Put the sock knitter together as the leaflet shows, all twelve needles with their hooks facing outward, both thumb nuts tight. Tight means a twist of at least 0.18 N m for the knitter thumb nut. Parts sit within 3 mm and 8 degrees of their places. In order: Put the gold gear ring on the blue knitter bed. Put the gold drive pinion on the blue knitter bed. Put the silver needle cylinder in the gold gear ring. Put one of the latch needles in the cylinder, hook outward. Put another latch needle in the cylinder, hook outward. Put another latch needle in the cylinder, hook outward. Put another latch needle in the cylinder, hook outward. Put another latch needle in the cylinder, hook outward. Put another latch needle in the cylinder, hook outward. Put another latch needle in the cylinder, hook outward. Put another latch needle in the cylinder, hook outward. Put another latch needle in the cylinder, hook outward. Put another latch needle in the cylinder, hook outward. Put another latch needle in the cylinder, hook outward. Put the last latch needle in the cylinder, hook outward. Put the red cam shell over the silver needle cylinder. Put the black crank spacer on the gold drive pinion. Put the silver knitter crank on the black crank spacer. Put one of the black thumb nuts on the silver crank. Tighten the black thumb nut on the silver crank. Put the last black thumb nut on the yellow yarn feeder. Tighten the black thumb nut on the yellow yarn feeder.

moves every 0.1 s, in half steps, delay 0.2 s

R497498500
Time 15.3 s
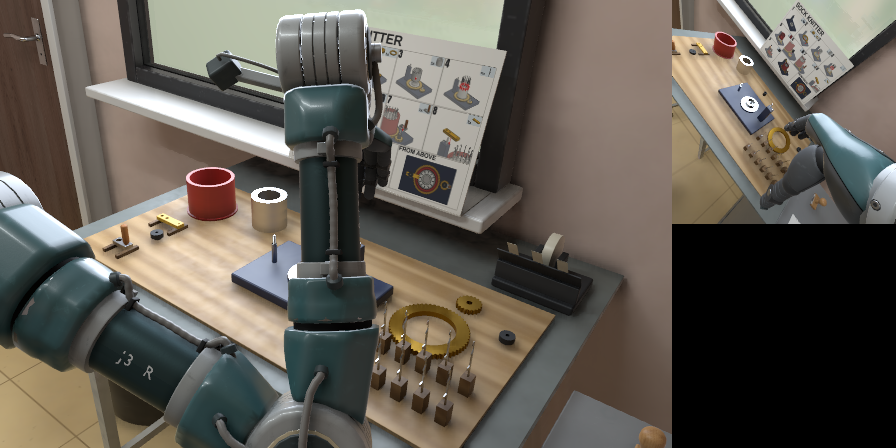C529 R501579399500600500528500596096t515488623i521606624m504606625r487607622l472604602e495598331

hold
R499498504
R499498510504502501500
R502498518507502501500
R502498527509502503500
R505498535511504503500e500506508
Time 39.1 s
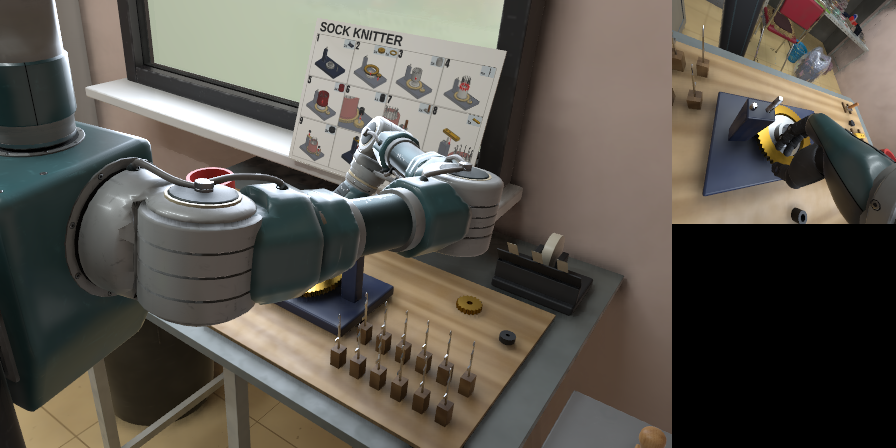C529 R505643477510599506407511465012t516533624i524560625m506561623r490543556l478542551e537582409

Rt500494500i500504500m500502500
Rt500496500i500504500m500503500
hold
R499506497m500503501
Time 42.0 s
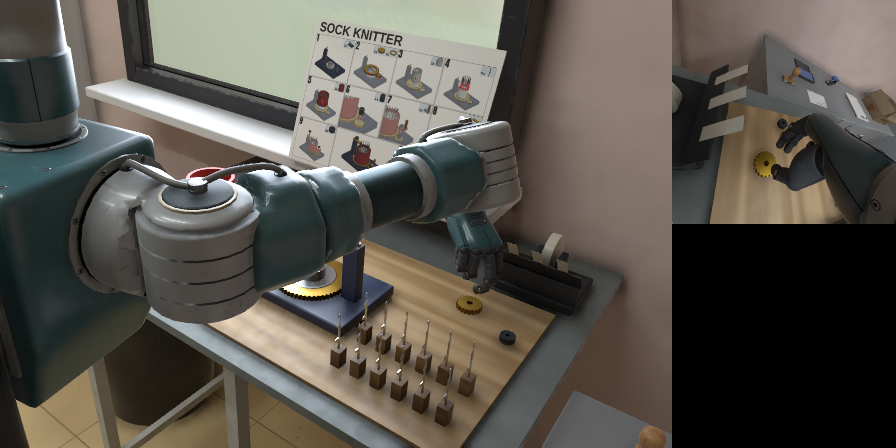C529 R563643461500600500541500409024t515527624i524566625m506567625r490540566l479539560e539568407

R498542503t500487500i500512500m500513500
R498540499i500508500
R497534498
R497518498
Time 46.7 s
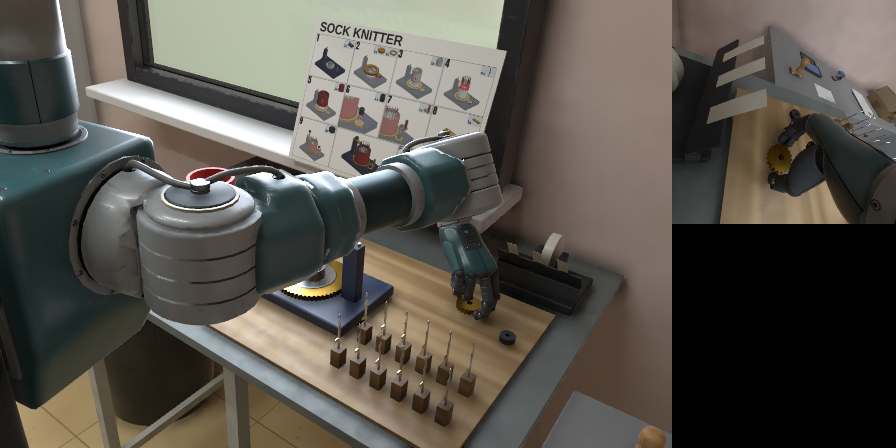C529 R563654462500600500540500409048t515515624i524579626m506578625r490540566l479539560e535574412

Rt500504500i500495500m500495500
Rt500504500i500494500m500495500
Rt500505500m500495500
Rt500501500i500493500m500500499
R496504500i500492500m500501500
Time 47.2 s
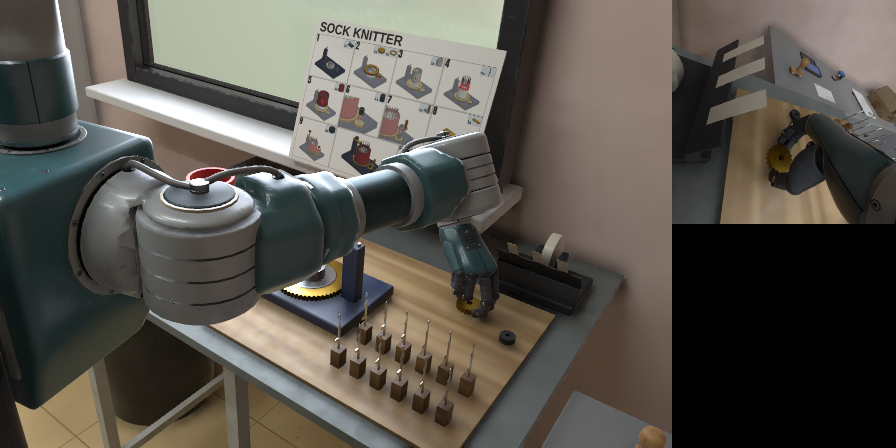C529 R563654462500600500540500408040t515518625i524574626m506572626r490540566l479539560e535574412

Ri500492500
Ri500491499
Rt500506499i499494498m500498499
Rt501515497i499491497m500494498r500501498l500501498
Rt502522495i498488496m500491497r500500497l501500497
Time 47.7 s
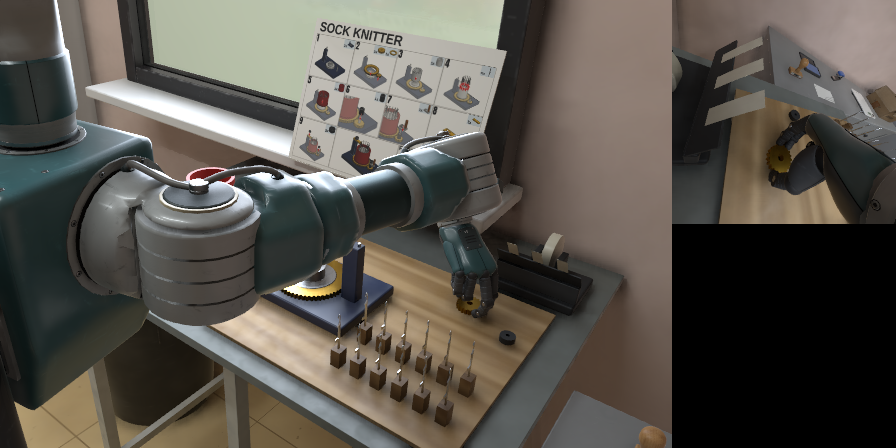C529 R563654462500600500540499408039t515518625i524571627m506574626r490540566l479539560e535574412

Rt502521495i498486496m500491497
Rr500500497l501501497
Ri498486497m499490497r500500497l501500497
hold
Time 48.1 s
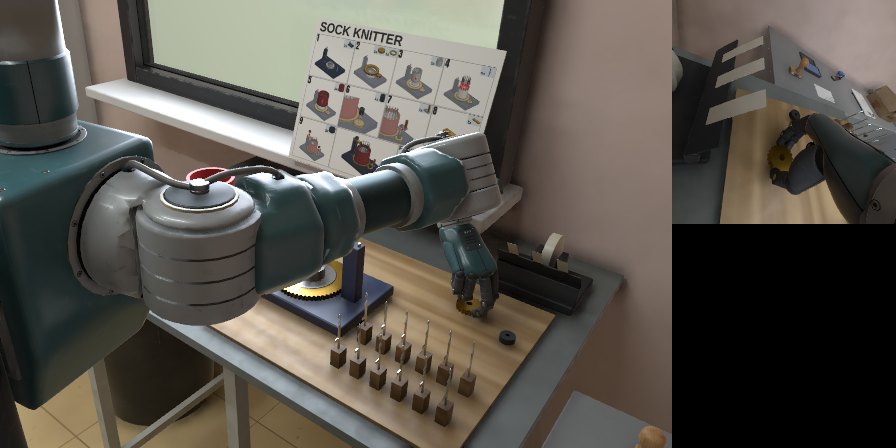C529 R563654462500600500540499408034t515522624i524570626m507572625r490540563l479539557e535574412

Rr500500497l500500498
R494502501
R494486501r500501497l500501498
R494464501
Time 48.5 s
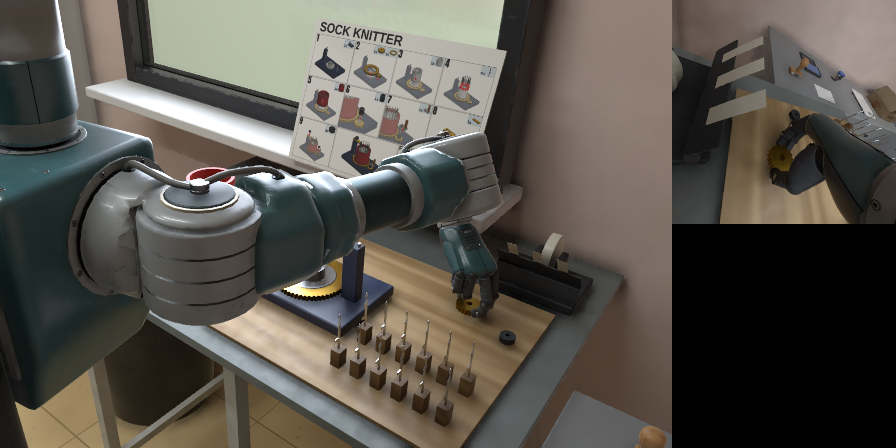C529 R563654462500600500540500408034t515522624i524570626m506572625r490540560l479539554e535574412

R487440501500502500500t501517496i498489497m500492498l500501498
R475426503500506500500t501513498i499491498m500494499r499501498
R445430512500514500500t501516497i499490498m500493498
R419440519500524500500t502518496i499489497r499501499l500501499
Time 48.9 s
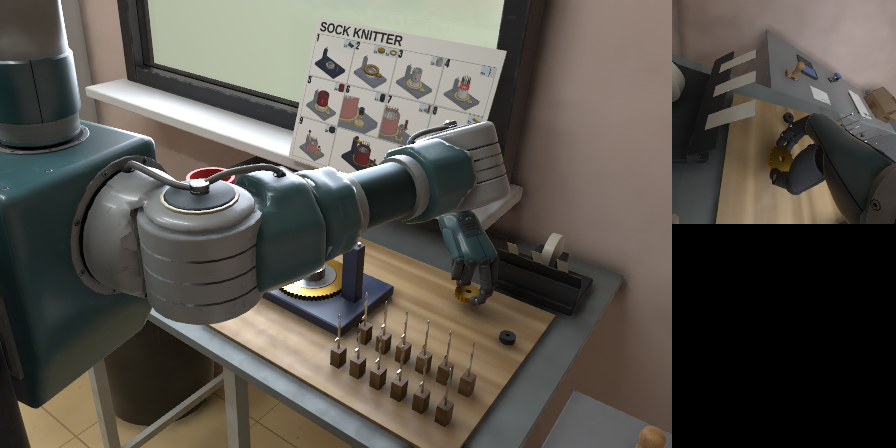C529 R561647463500600500540500408034t515521624i524569626m506572625r491541557l479541552e537570411

R400452526500528500500t502521495i498489497m500491497r500502499
R397454527500528500500e467478533
R396458526500528500500e460472541
R396456526500530500500
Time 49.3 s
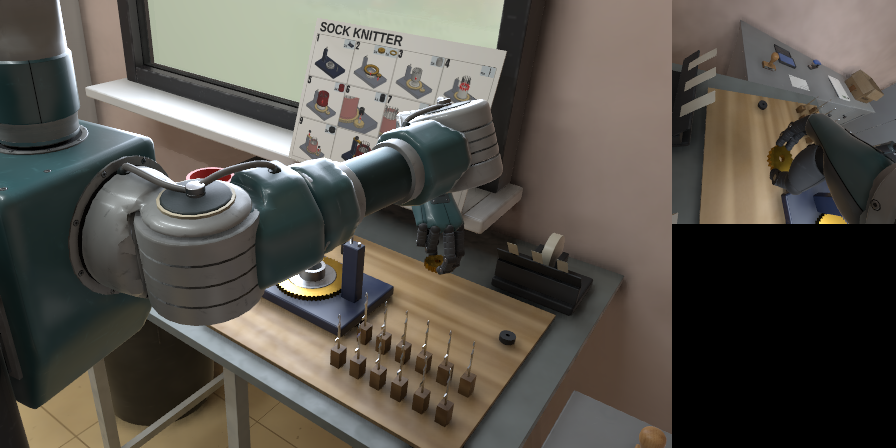C529 R545635467500600500524500403034t514521624i524568626m506571625r490542556l478542551e534564413

R396458526499530502500e457482537
R396464526499530502500e454482535
R395472528500530500500e451486535
R392482528500530500500
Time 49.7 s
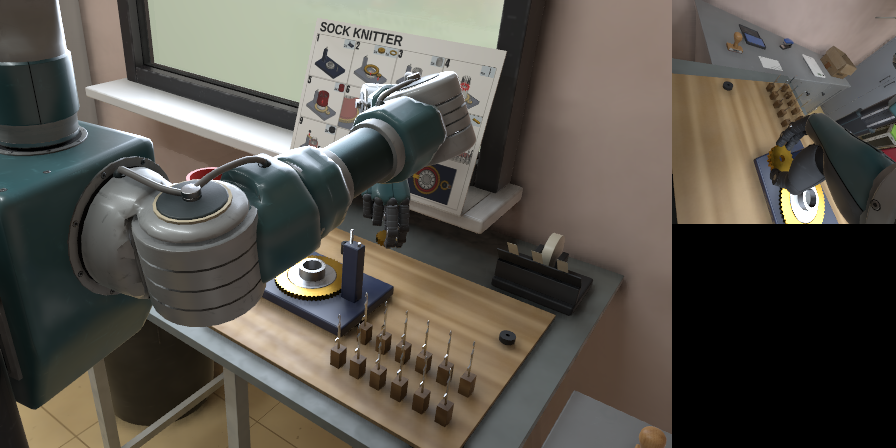C529 R525627473500600500504500400034t514521624i524568626m506571625r490543556l478542551e527559420

R391494530502532501500
R389504529501532503500
R389510529500532500500
R390514527500530500500
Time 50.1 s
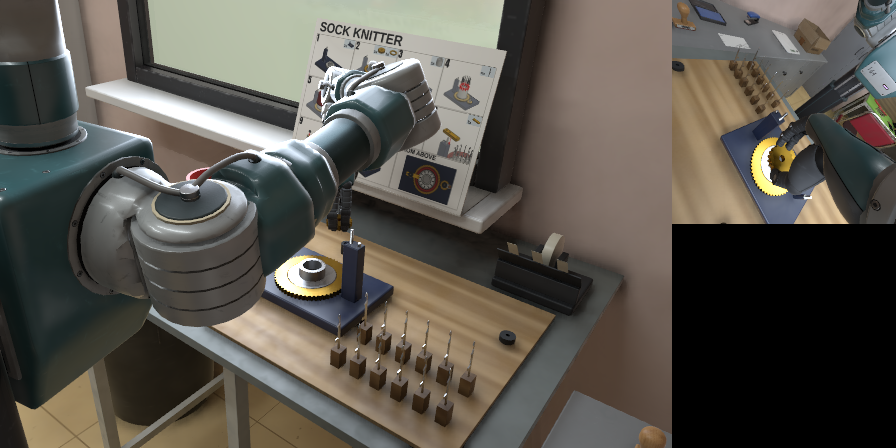C529 R503624479500600500482500402034t514521624i524568626m506571625r490543556l478542551e517557427

R398518525500528500500
R411522521502524501500e457538522
R439530513502516501500e473544513
R469536504502510501500e487544506
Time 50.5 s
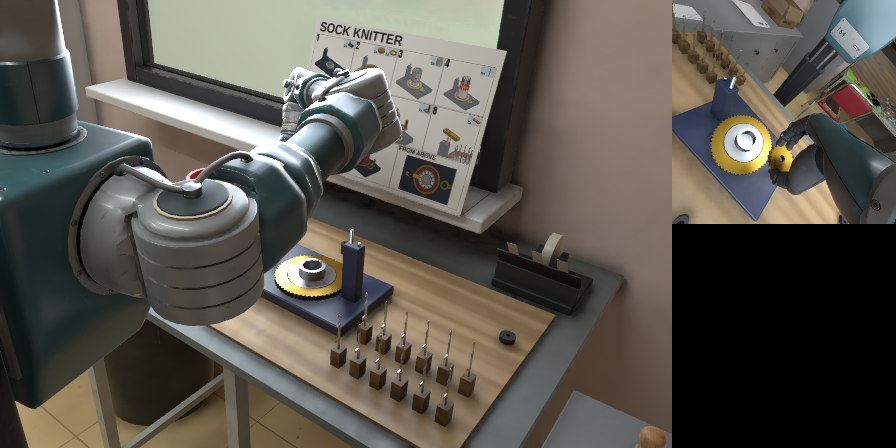C529 R481627485501600499462499408034t514521624i524568626m506571625r490543556l478542551e507562433

R491526499e494528501
R497510498e496518502
Rt504520495i498489497e496506502
hold
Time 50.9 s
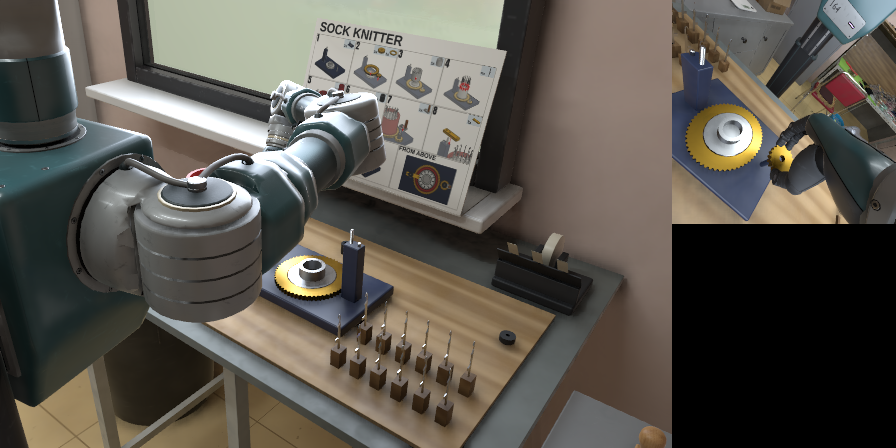C529 R476633487500600500456500410034t514521624i524568626m506571625r490543556l478542551e504570435

hold
hold
R500502496
R502506494
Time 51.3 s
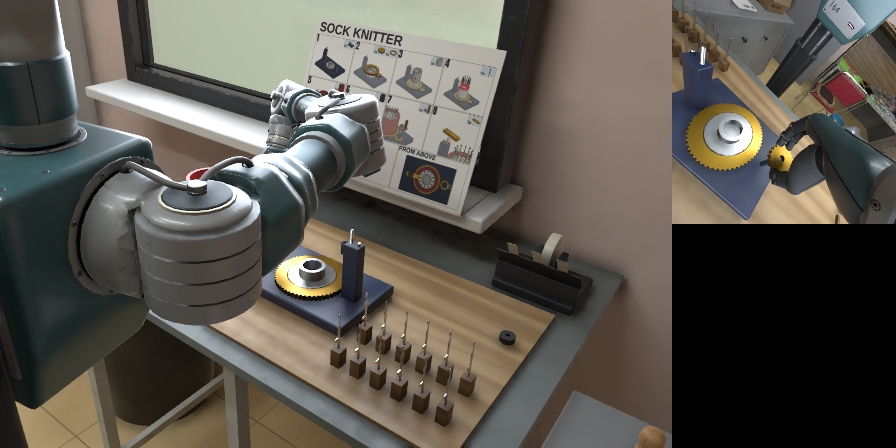C529 R476633487500600500456500410034t516521624i524568626m506571625r490543556l478542551e504570435

R502510494
R500510496501500498500t501520495
R499510497
R498510499
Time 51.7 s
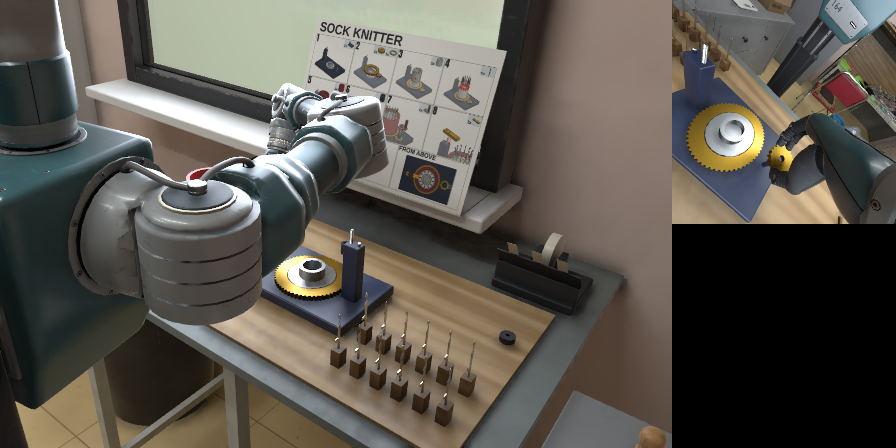C529 R476635486500600500456500410034t516521624i524568626m506571625r490543556l478542551e504571434

R498510499
R498512499
R499512497
R498510496
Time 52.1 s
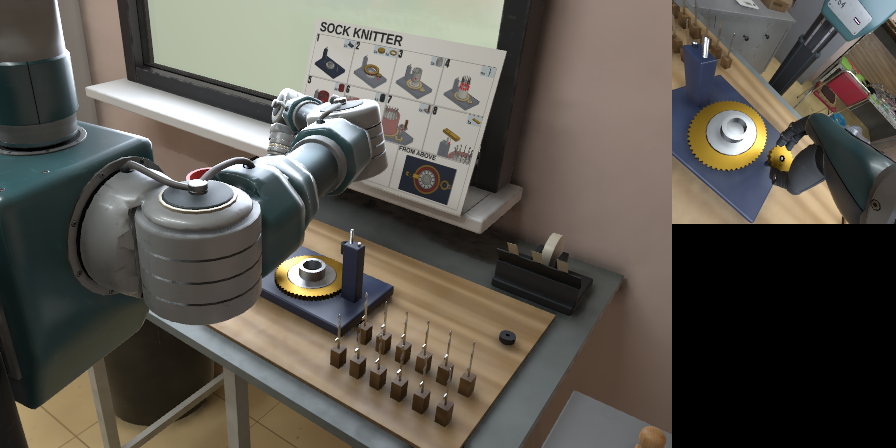C529 R476637486501600500456501410034t515521624i524568626m506571625r490543556l478542551e504572434

R497510498e496520500
R497510498e496524500
R498512499e494522498
R500510500e493516500
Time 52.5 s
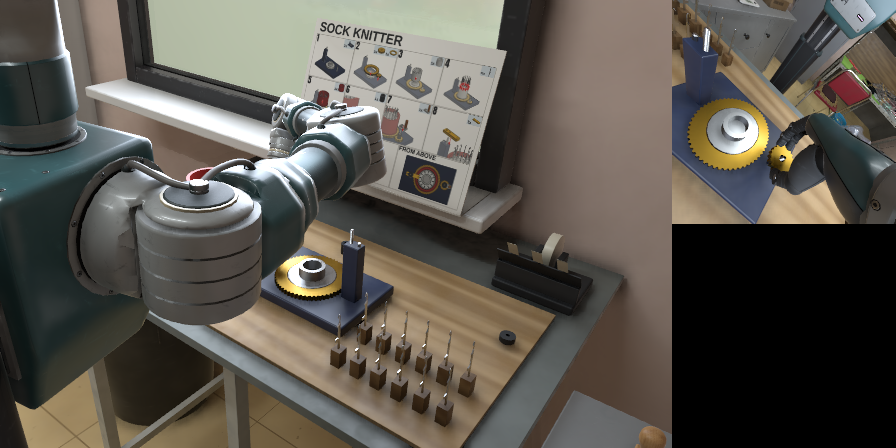C529 R476640486501600500456501410034t515521624i524568626m506571625r490543556l478542551e504574434

R498512499e493516500
R498512499e493516500
R498510499e493512500
R498510499e491508499
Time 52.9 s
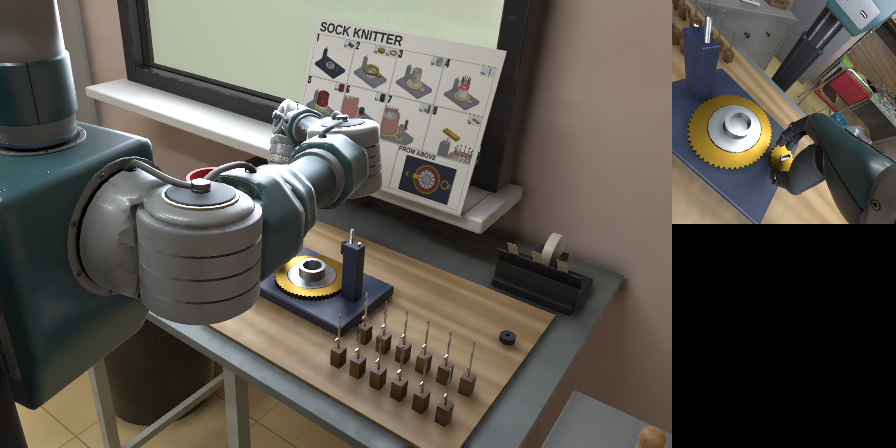C529 R476642486501600500456501410034t515521624i524568626m506571625r490543556l478542551e504578434

R497512498e492508502
R497512498
R498510499
R499510497
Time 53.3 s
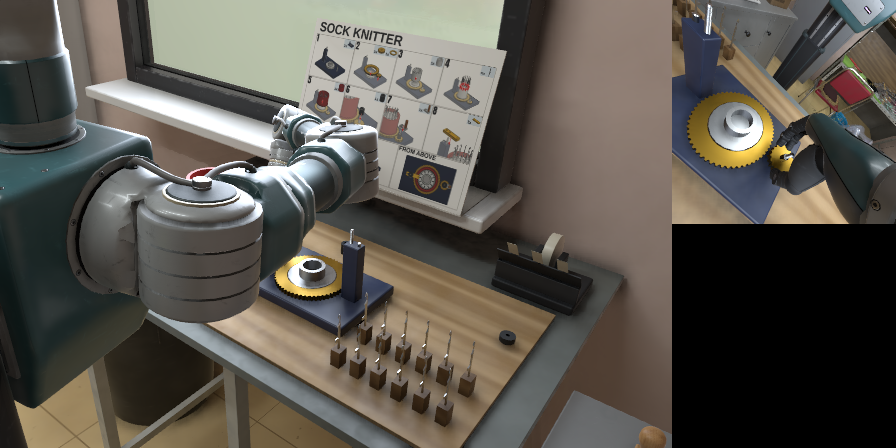C529 R476645486501600500456500410034t515521624i524568626m506571625r490543556l478542551e503579434

R498510496
R498510499
R498510499
R498512496
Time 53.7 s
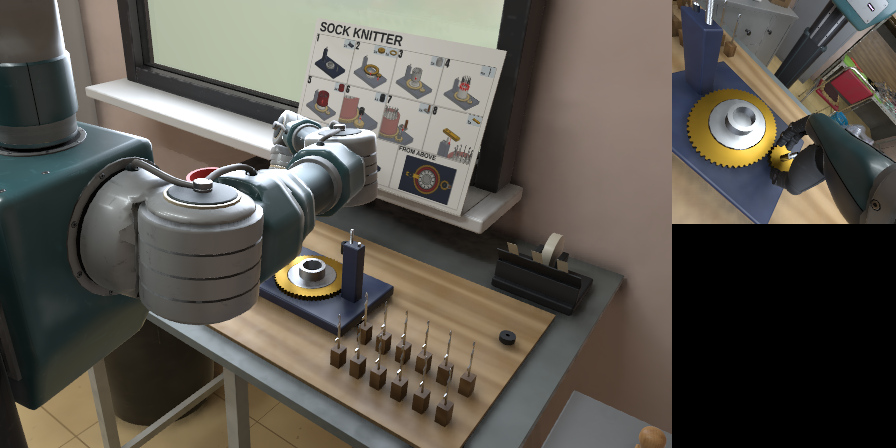C529 R476647486501600500456501410034t515521624i524568626m506571625r490543556l478542551e503581434

R499510497
hold
R497498498
hold
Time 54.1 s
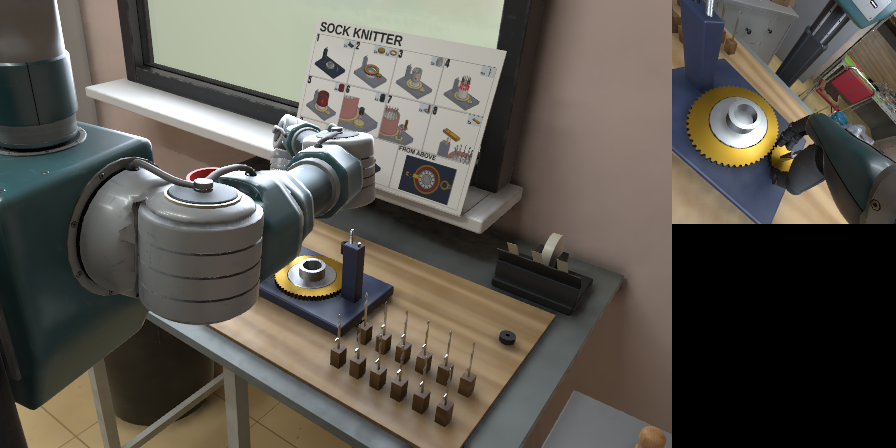C529 R476649486501600500456500410034t515521624i524568626m506571625r490543556l478542551e502582434

hold
hold
hold
hold
hold
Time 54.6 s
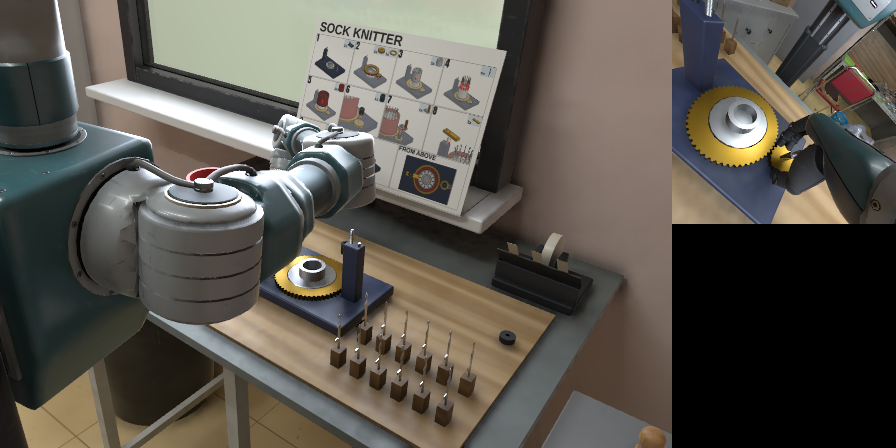C529 R476649486501600500456501410033t515521624i524568626m506571625r490543556l478542551e502582434

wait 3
R498498499t501516497i499492498m500493498
Rt500506499i500497499m500497499
Rt500499500i500501500m500501500
Rt500499500i500501500m500501500
Rt500498500i499502500m500502500
Rt500498500i500502500m500502500
Rt500495500i500506500m500505500r500499501l500500501
Rt500496500i500507500r500498504l500499503
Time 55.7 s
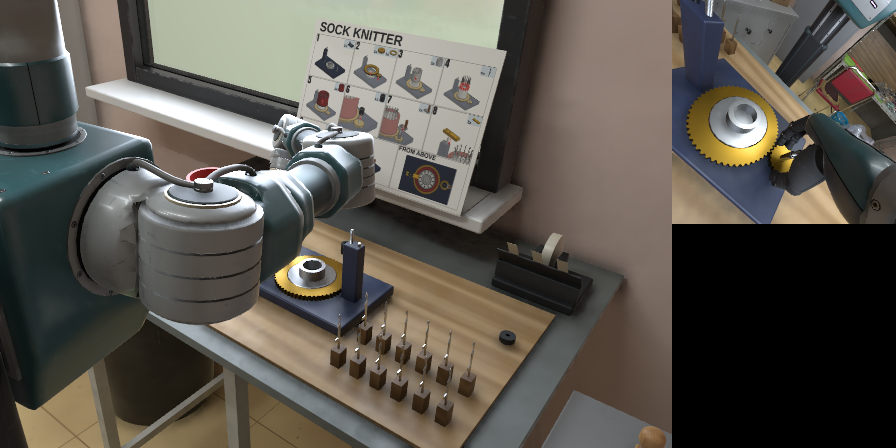C529 R476649486501600500456501410038t515519624i524571626m506574625r490543556l478542551e502582434

Rt500498500m500502500l501497504
R498494496r500498507l500499504
R498476496r500499505l500499502
R499452497r500500504l500500502
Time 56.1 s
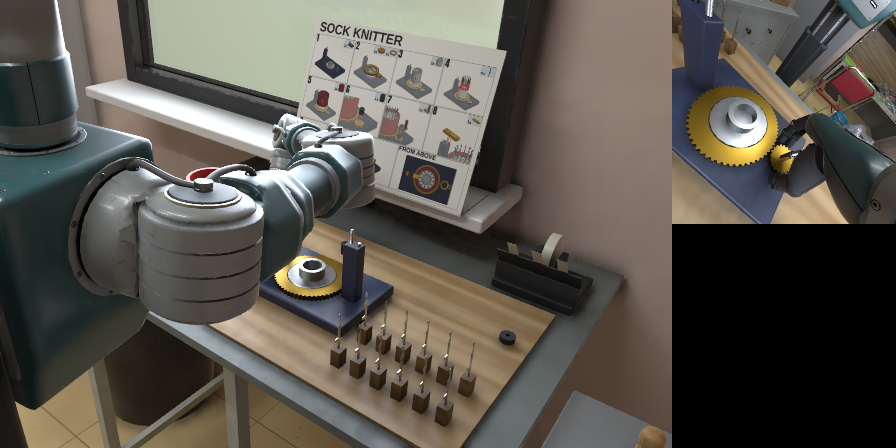C529 R476649486501600500456501410048t514515624i524577626m506578625r490541559l479540554e502582434

R498432499500496500500t500501500r500500502
R497422501500490500500m500501500r500500502l501500502
R497432501500468500500r500500502
R497450498500446500500l500500502
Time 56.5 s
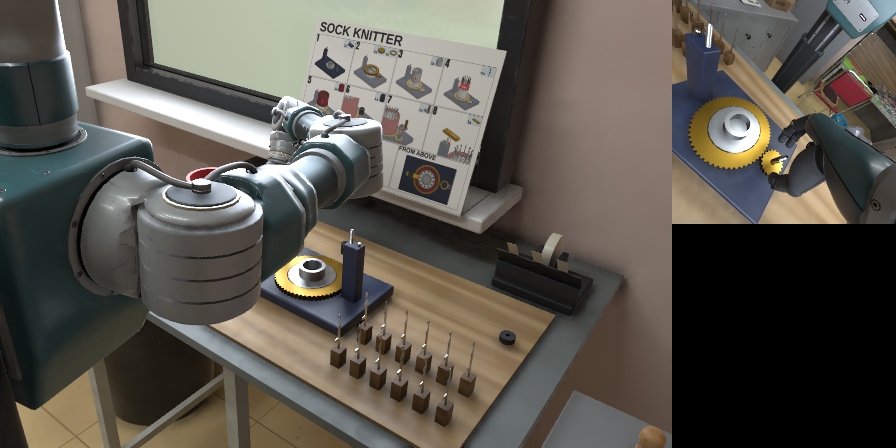C529 R476638486501600500458501409047t515515624i524578626m506577625r490540564l478539556e504577434

R495470497500432500500l500500502
R497482498500428500500
R498490499498428499500
R499490497498428499500e477460507
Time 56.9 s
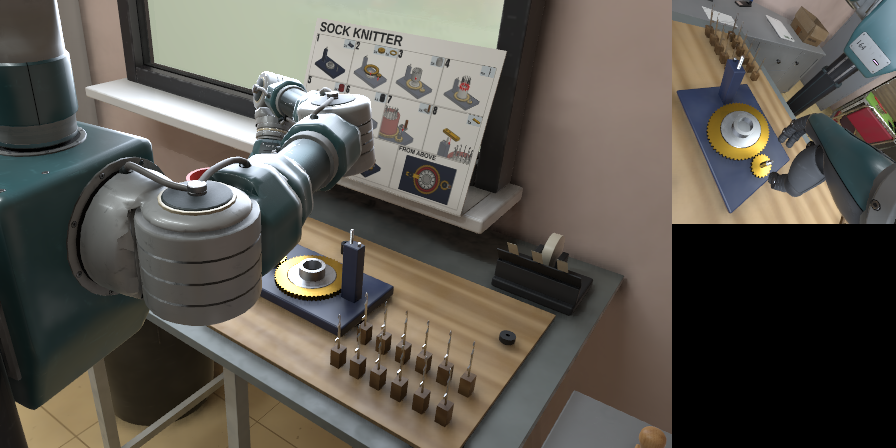C529 R476629486500600501495501400047t515516624i524578626m506578625r490540566l479539559e501570436

R498490496501428498500e491466504
R498490496500428500500e505482496
R499488497500428500500e511492498
R499488497500428500500e518494495
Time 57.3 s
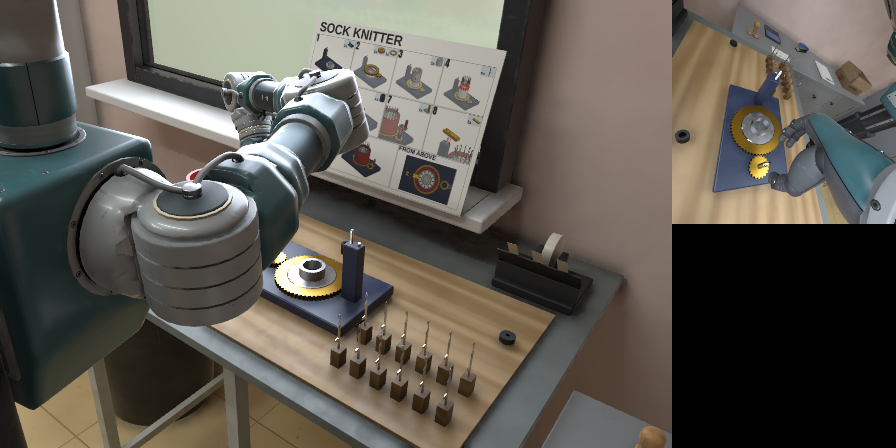C529 R476627486500600501545501411047t515516624i524578626m506578625r490540566l479539559e497563437

R497490498500428500500e521496492
R498490499500428500500e524498492
R498488499501428498500e530488486
R498490499501428498500
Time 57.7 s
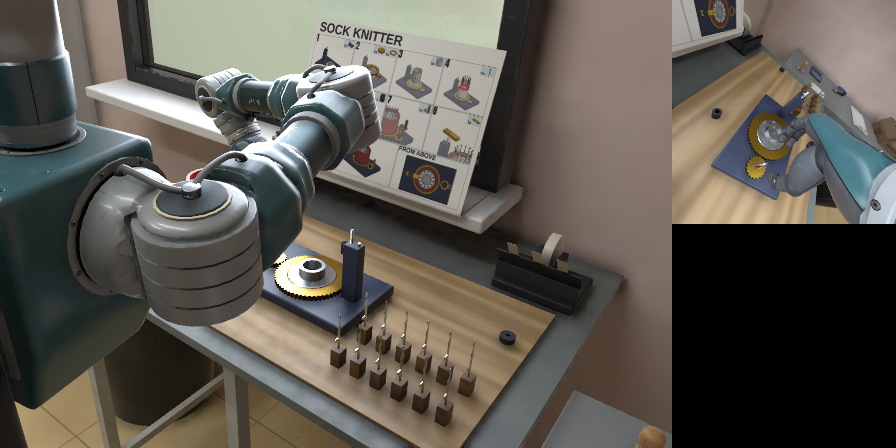C529 R476625486499600500583501445047t515516624i524578626m506578625r490540566l479539559e501562435

R497490498500428500500
R498490499500428500500
R499490497500428500500
R499490497500428500500
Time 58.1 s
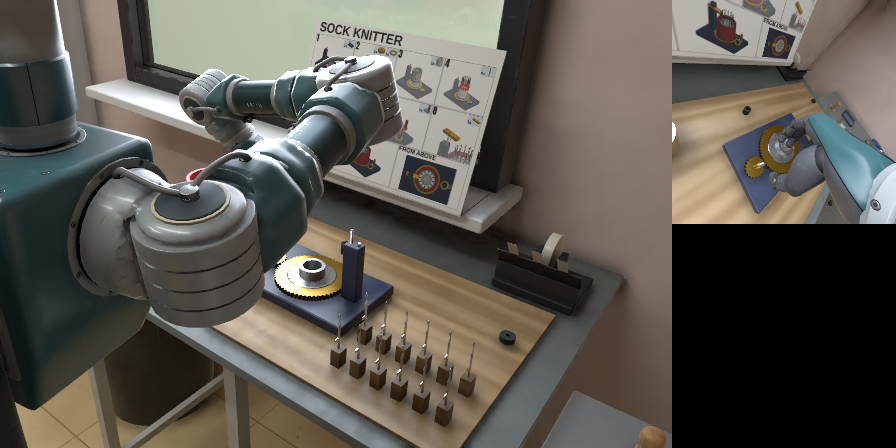C529 R476623486499600500600501493047t515516624i524578626m506578625r490540566l479539559e508558432

R499488497500428500500
R498488499500430500500
R498490499500436500500
R496492502500446500500
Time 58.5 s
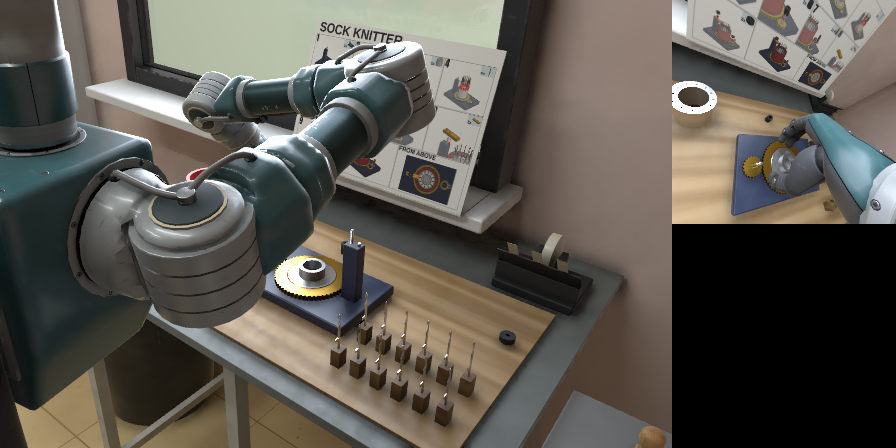C529 R477621486500600500590501544047t515516624i524578626m506578625r490540566l479539559e516552427

R493492519500468500500
R490494541
R484504573
R480516599
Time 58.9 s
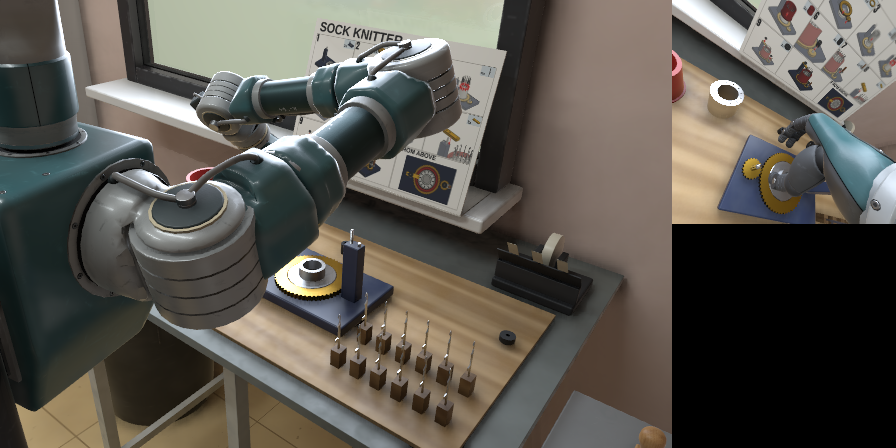C529 R476619488500600499572501569047t515516624i524578626m506578625r490540566l479539559e522550422

R478524616
R478526624503500499500
R477524621e412566546
R478520612e405584541
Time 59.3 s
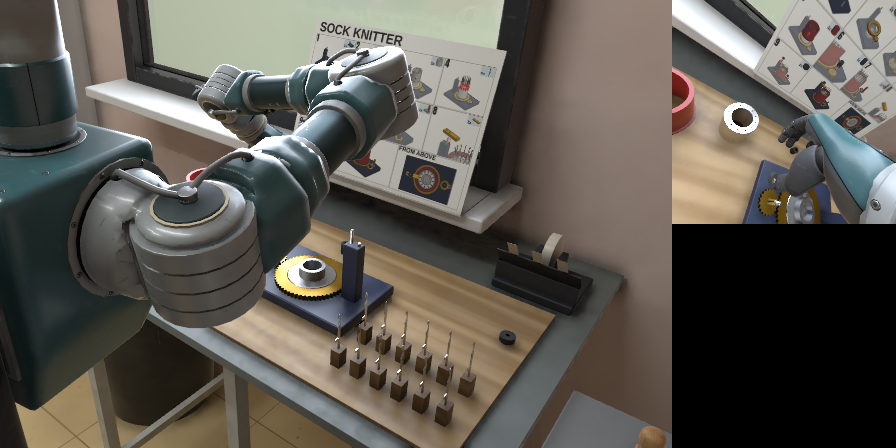C529 R473622506500600499572501569047t515516624i524578626m506578625r490540566l479539559e511554430

R484518587
R492516561e420552520
R497506531e453532510
R499504509
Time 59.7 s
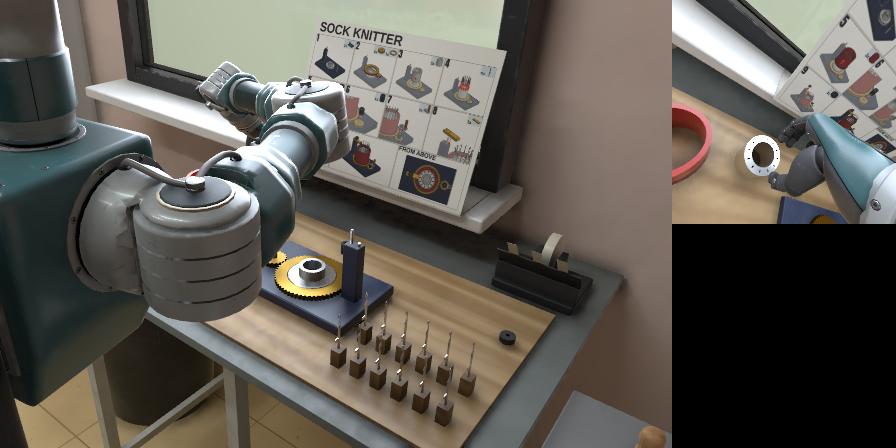C529 R469627530500600499572501570047t515516624i524578626m506578625r490540566l479539559e492568438

hold
hold
hold
hold
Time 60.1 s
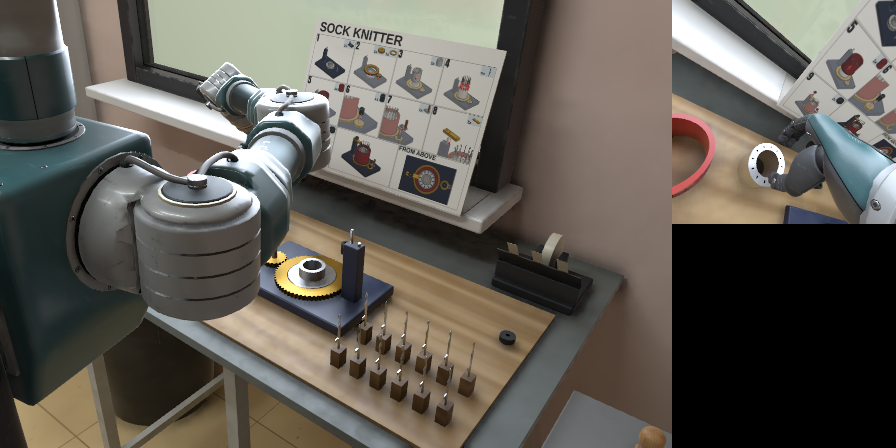C529 R469628533500600500572500569047t515516624i524578626m506578625r490540566l479539559e487571440

R500498496
hold
hold
hold
R497516498t500497500i500503500m500503500
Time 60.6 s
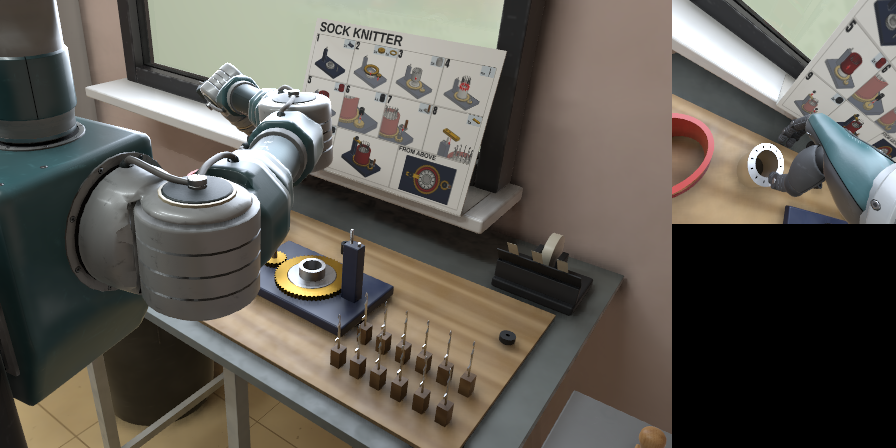C529 R469628533500600500572500569047t515516624i524578626m506578625r490540566l479539559e487571439

R495536497t500491500i500508500m500508500
R494550498t500486500i500513500m500513500
R496552500t501483500i500517500m500516500
R497550498t501483500i500514500m500518500
R498546496t500487499i500512499
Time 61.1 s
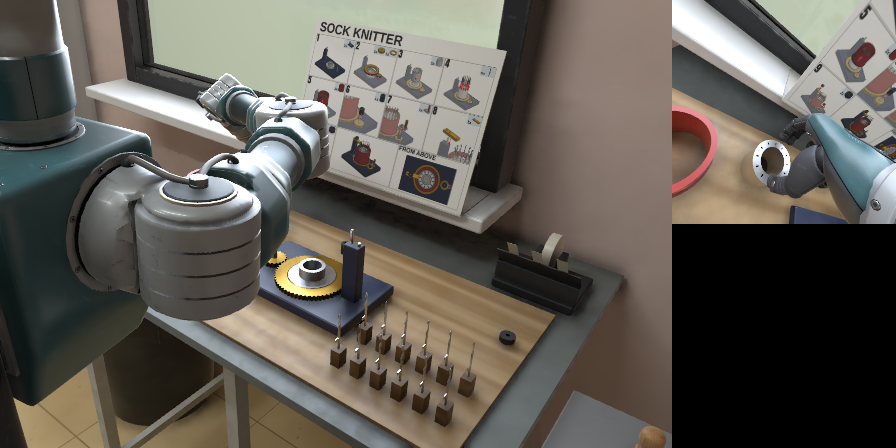C529 R469634533500600500572500569062t514508624i524585626m506585625r490540566l479539559e486575440

R499528494
hold
hold
hold
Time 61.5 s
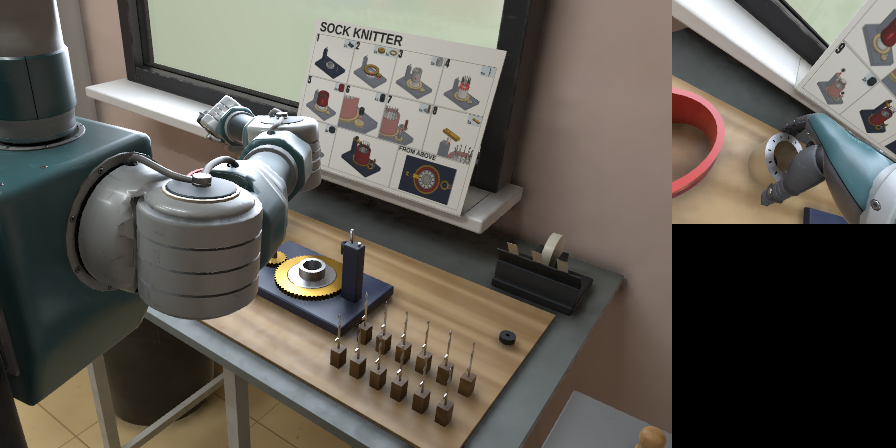C529 R468643533500600500572500569096t515491624i524602625m506603625r490540566l479539559e483579439

R501502498t500508501i500494500m500495500
hold
R500504496i500494500m500495500
Rt500504500i500494500m500495500
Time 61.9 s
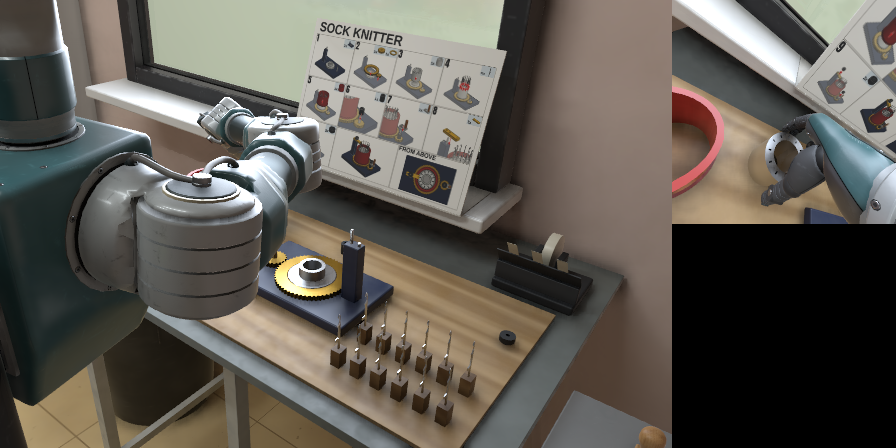C529 R469643533500600500572500569091t515494624i524599625m506601625r490540566l479539559e484579439

Rt500504500i500494500m500495500
Ri500494500m500495500
Rt500504500i500494500m500495500
Rt500504500i500499500m500495500
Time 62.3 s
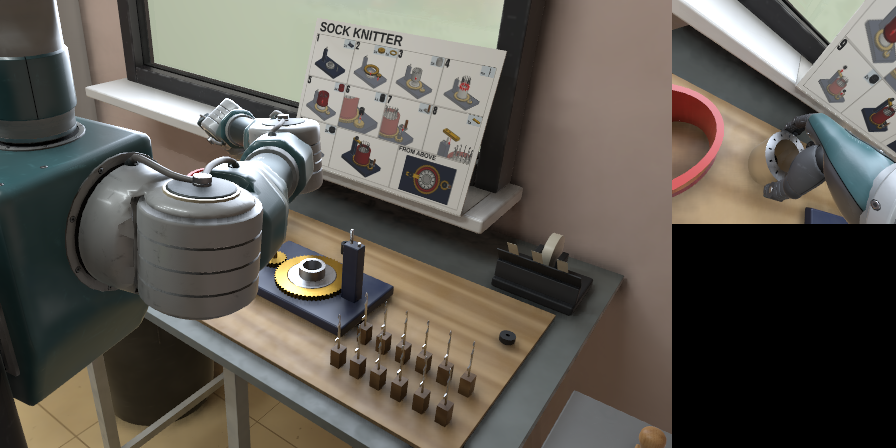C529 R469644533500600500572500569078t515500625i524592625m506595625r490540566l479539559e484580439

Rt500504500m500495500
Rt500499500m500495500
R499500497t500506500i500494500m500497500
Rt501519499i499487500m500491499r500500497l500500498
Rt502533497i499482500m500486498
Rt502535496i498482500m500484498r500500497l501500497
Rt502535495i498480499m500482497r500500497
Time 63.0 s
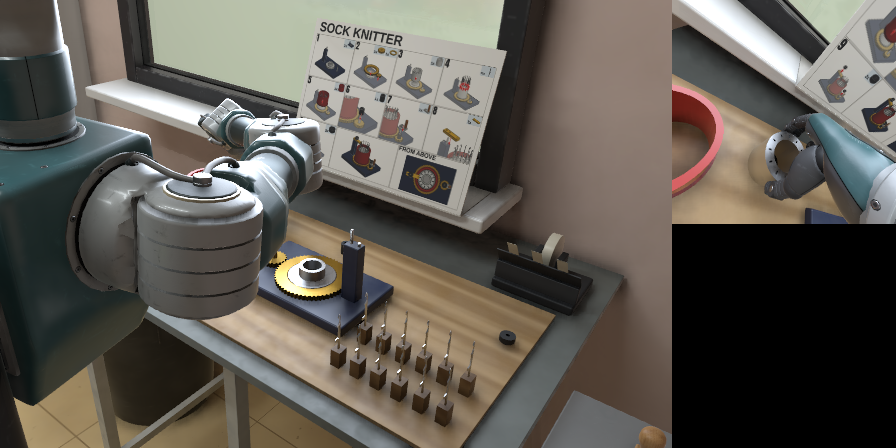C529 R469644533500600500572500569070t515504624i524589625m506589625r490540566l479539559e484580439

Rr500500497l501501498
R499496497r500500497l500501498
R499482497r500500497l500500498
R502464494l500500498
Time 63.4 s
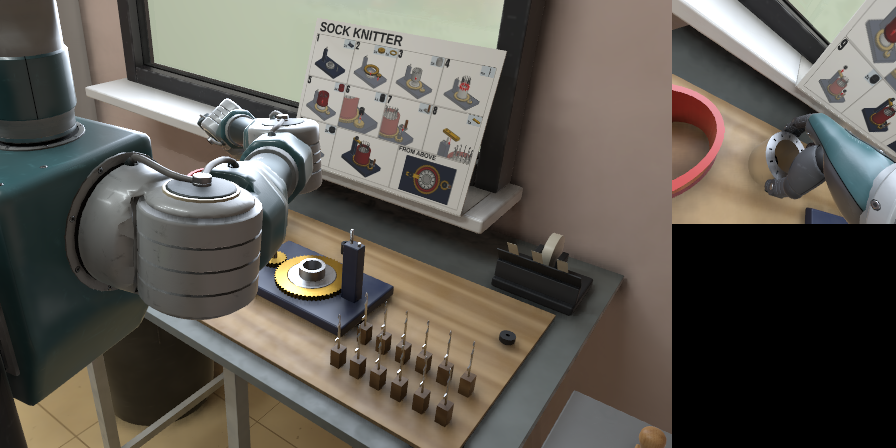C529 R469644533500600500572500569068t516505625i524588625m506589625r490540562l479540556e484580439

R506442483t501535495r500501497l500501498
R512428467
R522434443e583474482
R532446421r499501499l500501498
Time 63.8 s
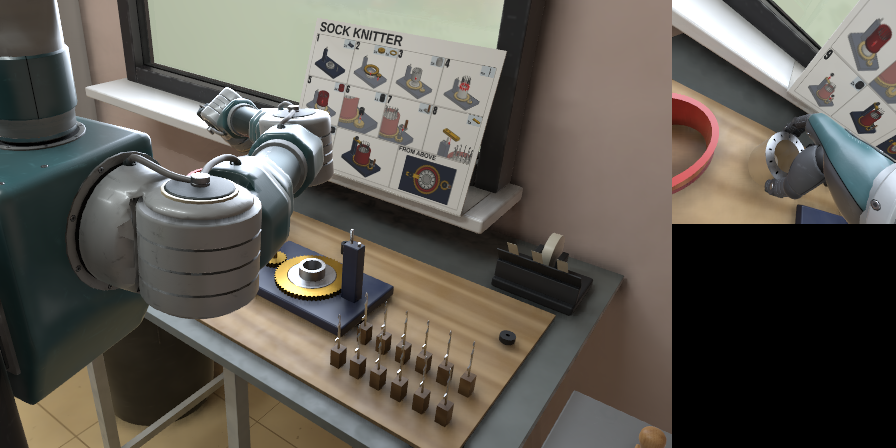C529 R469637531500600500572500569068t515505625i524588625m506589625r490541558l479541553e488576439

R537456405
R537456401
R537456398r500501499
R539458399
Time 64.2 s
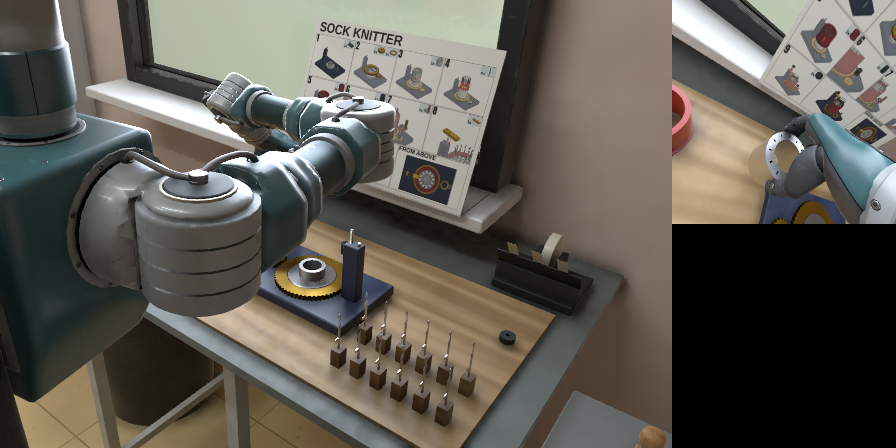C529 R476627515500600501572499569068t515505625i524588625m506589625r490542557l478542551e507571433

R539466399
R536476399497500501500
R535494401
R534512406
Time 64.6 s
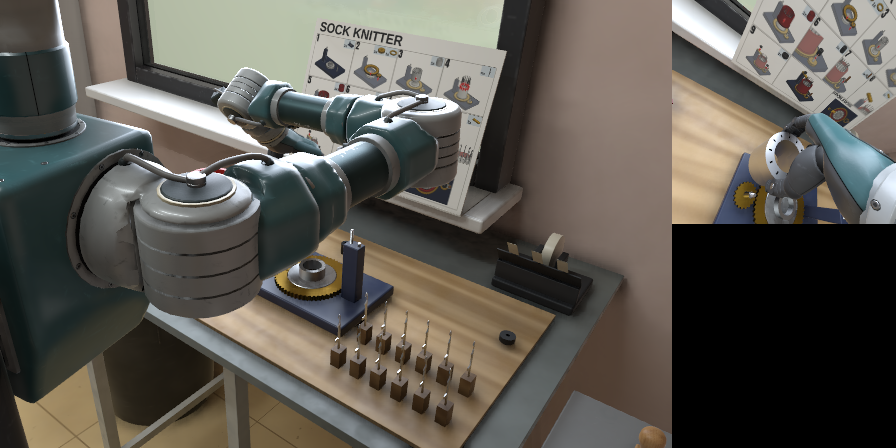C529 R484619494500600501572499569068t515505625i524588625m506589625r490543556l478542551e526566422

R531524418
R525528435
R513530461
R505530482
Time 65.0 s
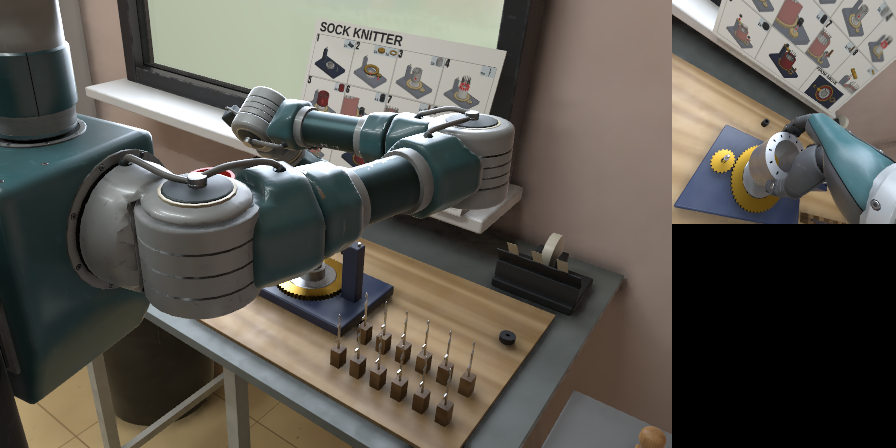C529 R491623476500600500572500569068t515505625i524588625m506589625r490543556l478542550e538567409

R497520493
R497506498
hold
hold
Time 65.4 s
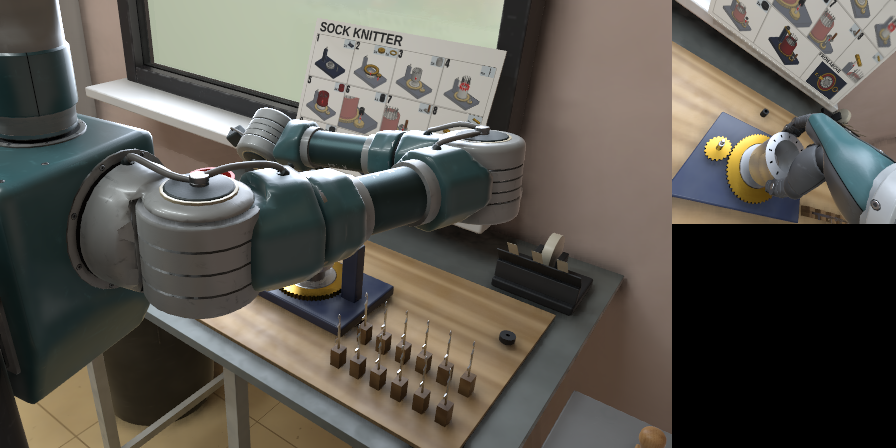C529 R493628473500600500572500569068t515505625i524588625m506589625r490543556l478542550e541570405

hold
hold
R497496501
hold
R496496500
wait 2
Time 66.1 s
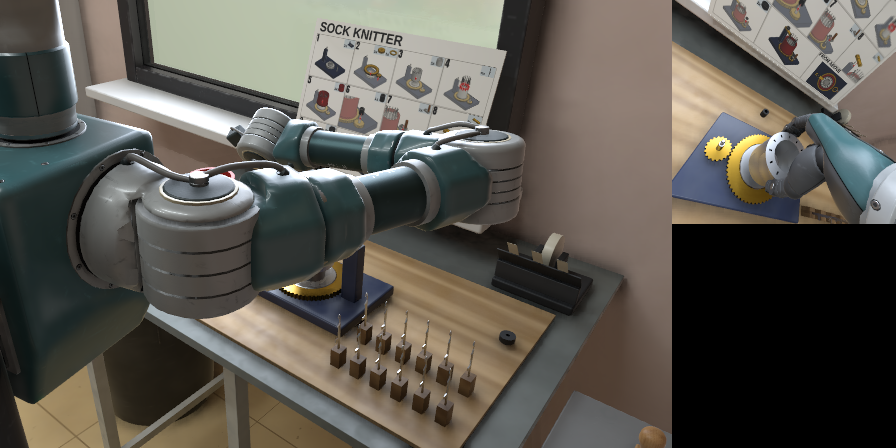C529 R493628473500600500572501569068t515505625i524588625m506589625r490543556l478542550e541570405

R497496501500502500500
R497500501502512501500
R497504501502520501500
R497508501502516501500
R497508501
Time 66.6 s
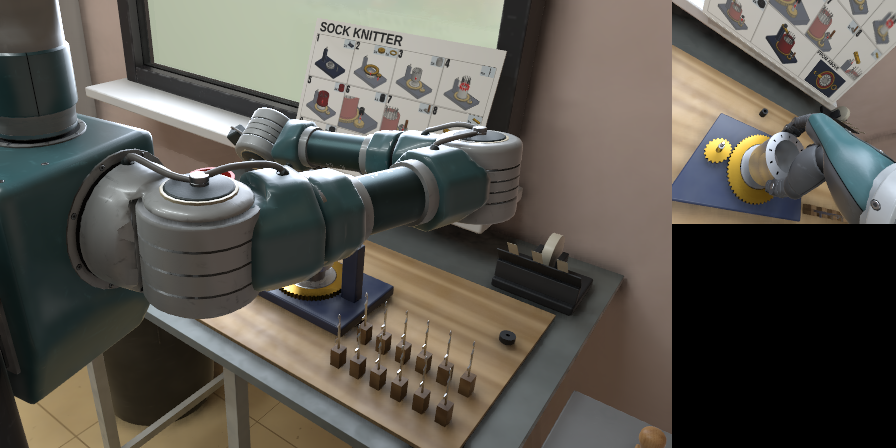C529 R493629473499600500576501566068t515505625i524588625m506589625r490543556l478542550e540570406

R497510498t503535495r500501500
R497508498
R497508498
R496508500
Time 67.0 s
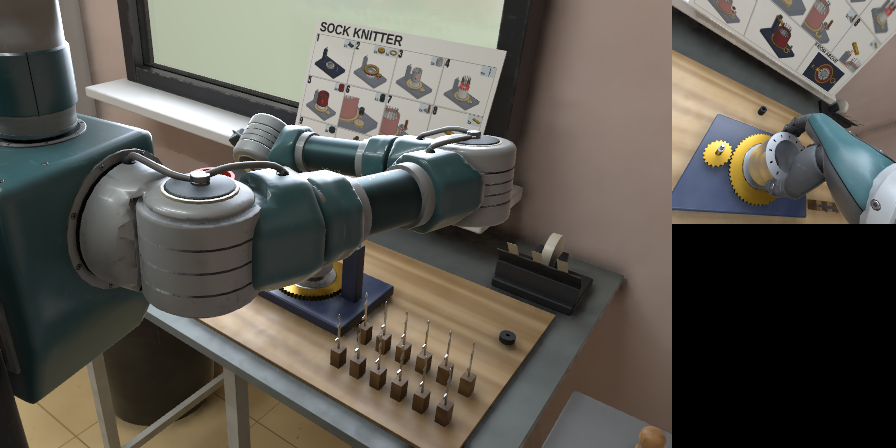C529 R493631473499600501579501562068t515505625i524588625m506589625r490543556l478542550e539572407

R498510499
R498508499
R498508499
R497508498
